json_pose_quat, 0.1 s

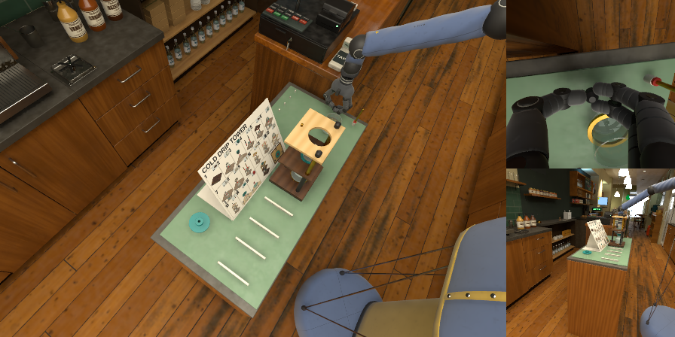R 683 -684 891, -6 2 -100, -98 17 7, 7, tips 0 -17 158, 15 13 160, -15 12 160. Base. Camera 583 354 1910, 21 -43 -88, -83 -56 8
{"arm": {"position": [0.683, -0.684, 0.891], "rotation": [0.020, 0.642, -0.766, -0.027], "gripper": 0.007, "thumb": [0.000, -0.017, 0.158], "index": [0.015, 0.013, 0.160], "middle": [-0.015, 0.012, 0.160]}, "base": [0.000, 0.000, 0.000]}

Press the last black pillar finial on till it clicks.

{"arm": {"position": [0.683, -0.684, 0.897], "gripper": 0.000, "thumb": [0.000, -0.006, 0.152], "index": [0.015, 0.003, 0.155], "middle": [-0.015, 0.003, 0.155]}}
